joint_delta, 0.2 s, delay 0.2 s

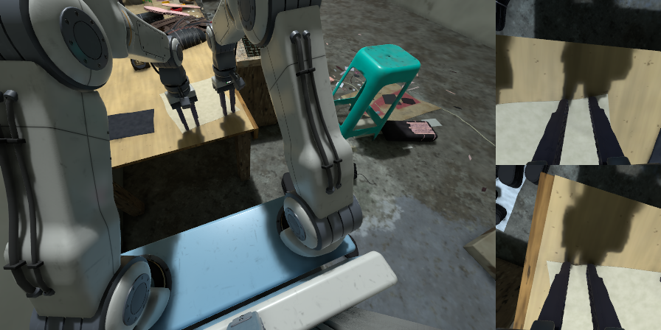R joints -5 36 89 0 55 -6, 758 -143 433, 0 0 -100, -19 98 0, 23. L joints -22 37 87 0 55 33, 732 3 433, 0 0 -100, -19 98 0, 28. Torso joints 172. Camera 225 -24 899, 50 -19 -84, -34 -94 0

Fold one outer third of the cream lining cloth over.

R499501504499493501507 L500501505500495500503
